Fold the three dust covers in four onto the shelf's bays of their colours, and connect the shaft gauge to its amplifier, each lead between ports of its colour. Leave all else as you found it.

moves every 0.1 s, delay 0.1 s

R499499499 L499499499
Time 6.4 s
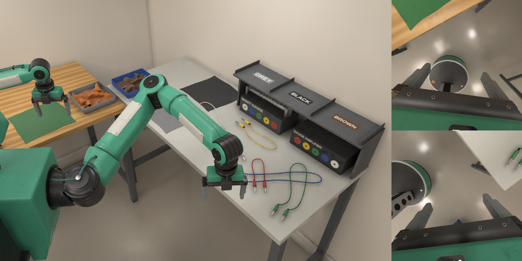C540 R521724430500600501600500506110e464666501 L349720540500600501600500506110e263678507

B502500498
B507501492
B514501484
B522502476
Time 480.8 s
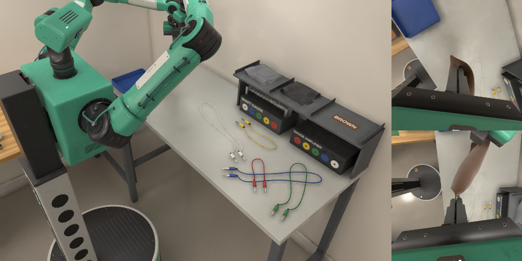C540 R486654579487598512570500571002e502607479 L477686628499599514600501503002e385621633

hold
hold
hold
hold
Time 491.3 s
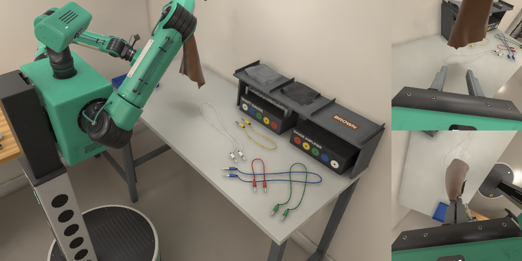C540 R489652604501600501475501403002e485608510 L456706614588547496495500400042e321673650

R503500506501517504500e505513510 L505498497500492499500
R504501506502517503500 L505498496501492498500
R502500505502516503500 L504497496501493496500
R501499504502516503500 L503497496501493495500
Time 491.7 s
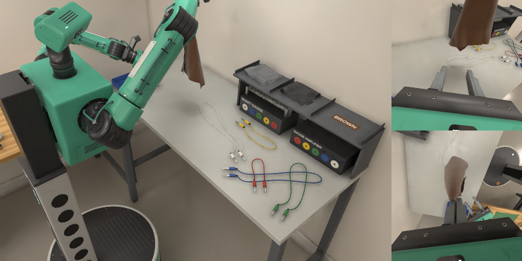C540 R490653608496600503452501412002e486611513 L458706613589546507507501400042e327675652

R502500505503516503500e506510505 L503497497501493495500
R503500505503516502500e507510505 L504498497501494495500
R504500505503516503500e504506504 L504497497501494494500
R503499505502517503500 L503496496501494494500
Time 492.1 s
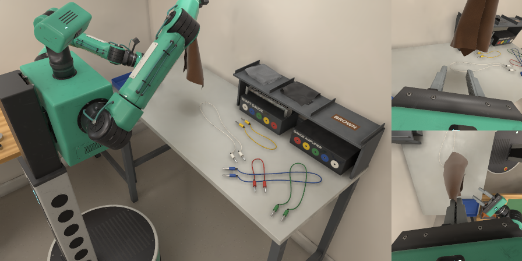C540 R491653610494600507433501426002e488614514 L459705613591539516517501401042e331679652

R502500505502516503500 L503497496501494495500
R502500505503516502500 L503497497501494495500
R503500504503514502500 L503497497501494495500
R502499502502511502500 L502497497501495496500
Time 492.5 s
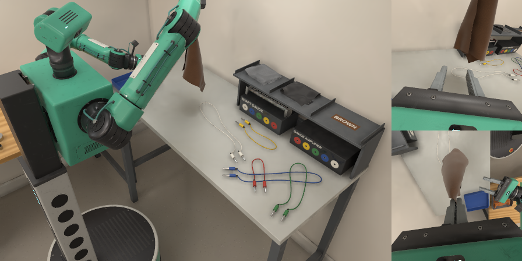C540 R492653614492599513417501444002e488614514 L461704612592532524525500403042e336683653

R501499501501507501500 L501497497501497497500
R500499500501504500500
hold
hold
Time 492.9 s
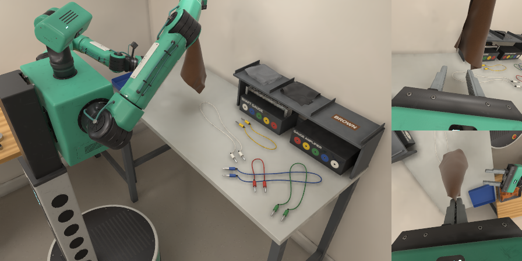C540 R493653615492598516411500453002e488614514 L462703611592528529530500405042e339686653

hold
hold
R500499498
hold
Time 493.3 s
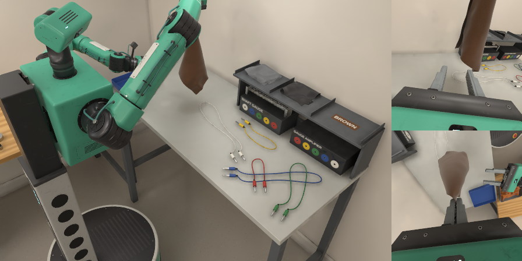C540 R493653615492598516411501454002e488614514 L462703611592528529530500405042e339686653

R500499497
hold
hold
hold
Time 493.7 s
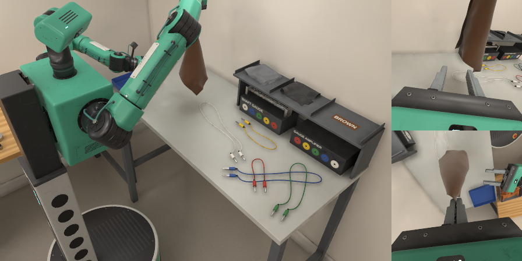C540 R493653615492598516411501454002e488614513 L462703611592528529530500405042e339686653

hold
hold
R500499498
hold
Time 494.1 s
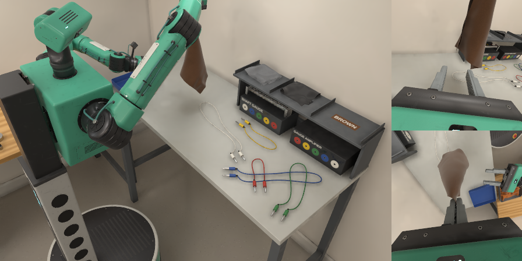C540 R493653615492598516411501454002e488614513 L462703611592528529530500405042e339686653

hold
hold
hold
hold
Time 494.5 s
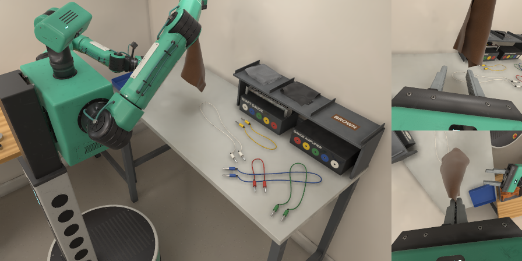C540 R493653615492598516411501454002e488614514 L462703611592528529530500405042e339686653

hold
hold
hold
hold
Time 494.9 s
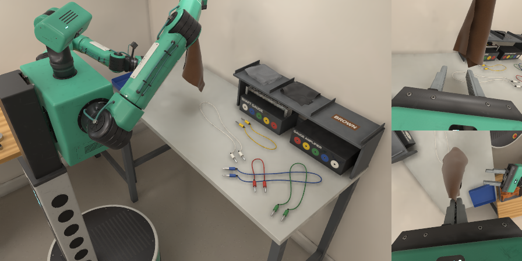C540 R493653615492598516411501454002e488614514 L462703611592528529530500405042e339686653

hold
hold
hold
hold
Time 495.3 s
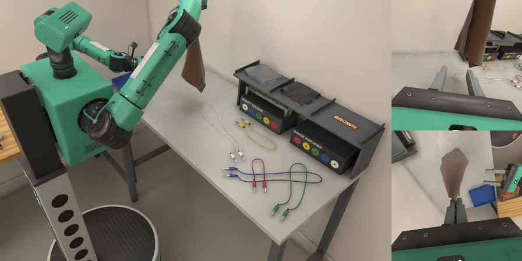C540 R493653615492598516411501454002e488614514 L462703611592528529530500405042e339686653

hold
hold
hold
hold
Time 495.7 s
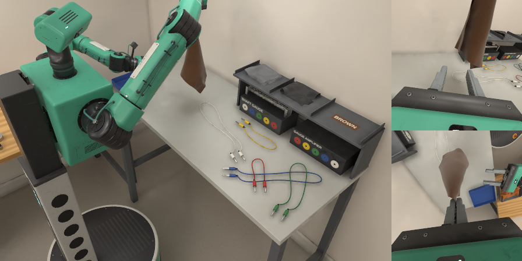C540 R493653615492598516411501454002e488614514 L462703611592528529530500405042e339686653

hold
hold
hold
hold
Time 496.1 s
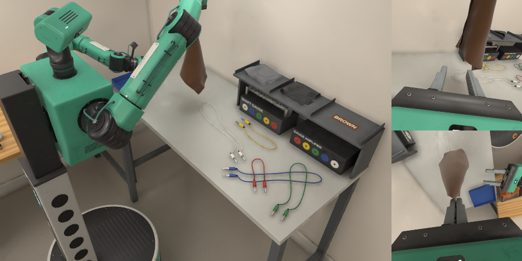C540 R493653615492598516411501454002e488614514 L462703611592528529530500405042e339686653

hold
L504499500500500500497
L509498502
L516497505500500500493
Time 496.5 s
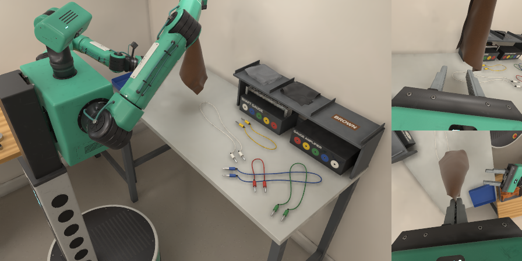C540 R493653615492598516411501454002e488614514 L462703611592528529530500405041e340686653

L522497507500500500490
L525497508e519497502
L524497507500500500497e520496501
L522498507
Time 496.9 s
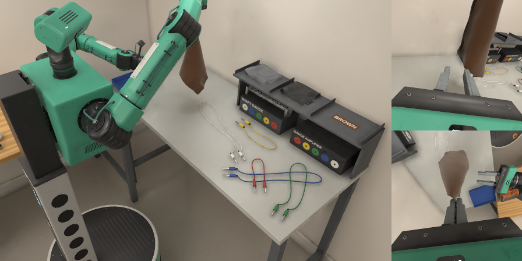C540 R493653615492598516411501454002e488614514 L471703615592528529530500405029e346685654

L521500506
L519501505
L518502504
L513501503
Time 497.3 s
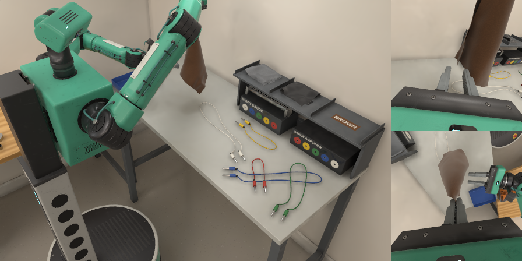C540 R493653615492598516411501454002e488614514 L480703618592528529530500405026e353685654

L508500501500500500497
L504499500500500500497
hold
hold
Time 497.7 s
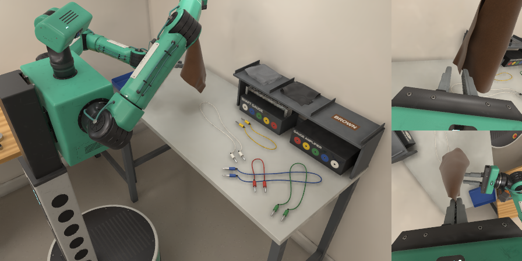C540 R493653615492598516411501454002e488614514 L484704620592528529530500405023e356686654

hold
hold
hold
hold
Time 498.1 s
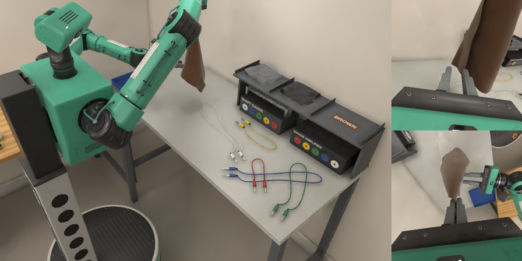C540 R493653615492598516411501454002e488614513 L484704620592528529530500405023e356686654

hold
hold
hold
hold
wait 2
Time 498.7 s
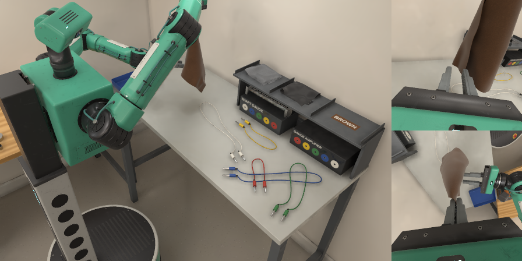C540 R493653615492598516411501454002e488614513 L484704620592528529530500405023e356686654

hold
hold
hold
hold
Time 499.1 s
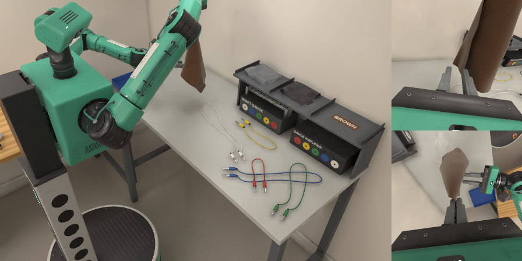C540 R493653615492598516411501454002e488614514 L484704620592528529530500405023e356686654

hold
hold
hold
hold
